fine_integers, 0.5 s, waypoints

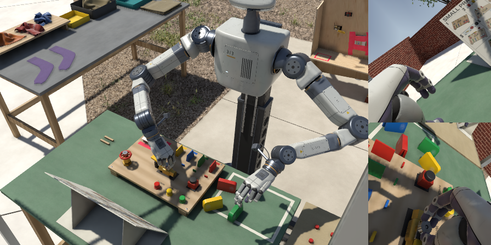R 551 -106 943, 0 -1 -100, 23 97 -1, 12, tips 12 34 124, 25 62 125, 6 61 125, -10 40 60, -21 39 54. L 590 274 1008, 48 -12 -87, -84 21 -50, 41, tips 15 -19 124, 24 -75 126, 7 -74 125, -10 -40 66, -22 -39 60. Base. Camera 1294 532 2013, -61 -44 -65, -57 82 -3
55075,-10579,94253,3660,31200,-225,1219,1199,3403,12353,2459,6192,12489,564,6051,12487,-955,3999,5957,-2105,3933,5421,58982,27424,100786,-17016,21735,-5794,4075,1526,-1877,12449,2355,-7460,12553,652,-7445,12543,-1003,-4030,6587,-2166,-3870,5991,0,0,0

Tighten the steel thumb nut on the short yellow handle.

54898,-10355,94177,18777,25184,-113,0,1788,4705,11950,2221,5393,12297,549,5392,12193,-1004,4137,5682,-2102,4034,5249,59036,27491,100702,-17026,21733,-5783,4080,1534,-1850,12448,2353,-7464,12550,654,-7449,12539,-1011,-4043,6562,-2137,-3867,5987,-3,4,1
